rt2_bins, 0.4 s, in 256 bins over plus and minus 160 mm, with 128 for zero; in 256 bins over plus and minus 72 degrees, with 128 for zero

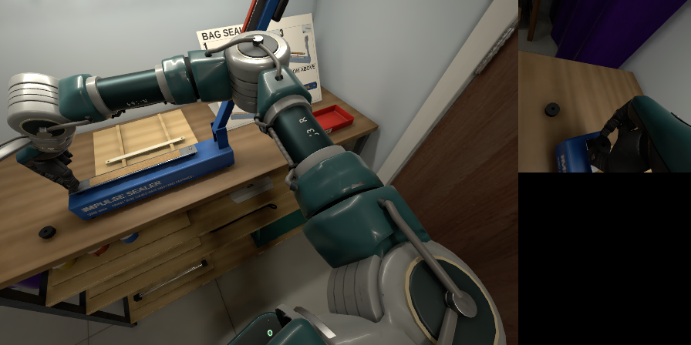R 595 108 102, 1 0 -100, 79 62 1, 8, tips 22 32 124, 15 65 125, 6 44 65, -10 41 57, -21 41 52. Base. Camera 115 -48 470, 51 -40 -76, -62 -79 0

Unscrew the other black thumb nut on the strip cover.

0 126 130 127 128 127 129 255 127 128 128 128 128 128 128 129 126 128 129 127 128 129 127 128 128 128
